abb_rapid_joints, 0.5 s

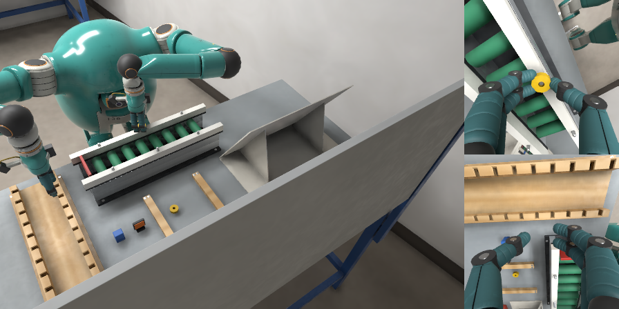R joints 127 89 -79 101 -69 101 41, 481 -320 184, 1 0 -100, -100 -2 -1, 31, tips 0 -25 145, 12 24 146, -12 24 146. L joints 123 42 -63 120 -71 97 -102, 329 0 126, -1 1 -100, -86 50 1, 16, tips 0 19 145, 12 -15 146, -12 -15 145. Torso joints 387. Base. Camera 1206 -264 984, -53 39 -75, 55 84 5
T_ROB_R: MoveAbsJ [127.2,89.4,-79.0,101.4,-69.4,100.9,41.2], vmax, fine, tool0;
T_ROB_R: g_MoveTo 31.5;
T_ROB_R: Set_thumb [0.0,-24.8,145.5];
T_ROB_R: Set_index [11.5,24.0,146.4];
T_ROB_R: Set_middle [-11.5,23.6,146.1];
T_ROB_L: MoveAbsJ [123.0,41.6,-62.8,120.2,-71.4,97.4,-102.0], vmax, fine, tool0;
T_ROB_L: g_MoveTo 16.4;
T_ROB_L: Set_thumb [0.0,18.5,144.9];
T_ROB_L: Set_index [11.5,-15.2,145.7];
T_ROB_L: Set_middle [-11.5,-14.7,145.4];
Set_torso [386.8];
Set_base [0.0,0.0,0.0];

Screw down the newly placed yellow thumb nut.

T_ROB_R: MoveAbsJ [127.0,89.3,-79.1,101.4,-69.5,100.7,41.1], vmax, fine, tool0;
T_ROB_R: Set_thumb [0.0,-24.7,145.5];
T_ROB_R: Set_index [11.5,24.1,146.3];
T_ROB_R: Set_middle [-11.5,23.4,146.0];
T_ROB_L: MoveAbsJ [120.4,40.2,-59.9,120.0,-72.7,100.1,-133.3], vmax, fine, tool0;
T_ROB_L: g_MoveTo 24.4;
T_ROB_L: Set_thumb [0.0,23.2,145.5];
T_ROB_L: Set_index [11.5,-20.0,146.1];
T_ROB_L: Set_middle [-11.5,-19.2,145.8];
Set_torso [387.7];
Set_base [-0.1,0.0,0.0];
